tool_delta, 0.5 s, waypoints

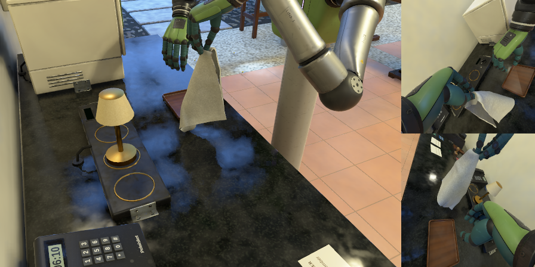R -50 438 971, -1 100 -7, -17 -7 -98, 30, tips 15 24 124, 21 69 125, 4 69 125, -12 70 122, -28 72 109. L 7 317 813, -8 100 1, 99 8 -10, 0, tips 16 -36 126, 22 -51 126, 5 -51 126, -13 -47 122, -28 -49 109. Camera 600, 1 59 81, 100 -1 0

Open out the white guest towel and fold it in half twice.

R500501500500500500499t500500500i500500500m500500500r500500500l500500500 L500500499499501501500t503461480i497520491m501511494r500500500l500500500
